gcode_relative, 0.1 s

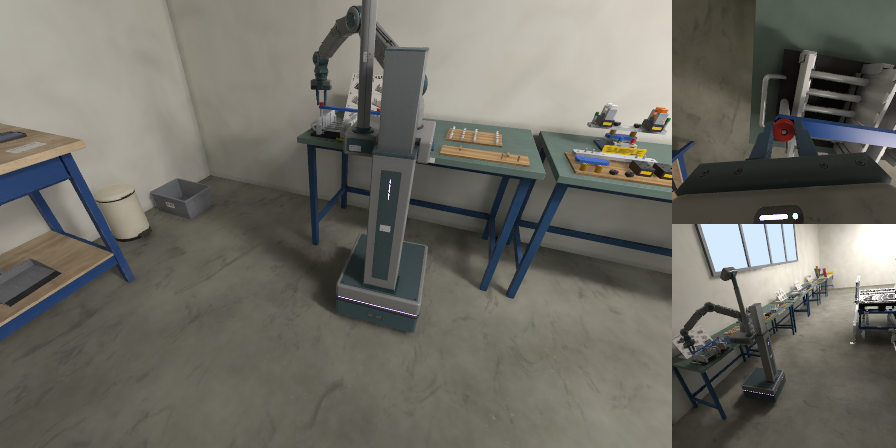R 408 515 161, 0 0 -100, 15 -99 0, 29. Base. Camera -1295 -133 569, 78 26 -57, 31 -95 0

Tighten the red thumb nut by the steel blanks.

G91 G1 X0.0 Y0.0 Z0.0 A0.1 B0.0 C-12.9 S0.2
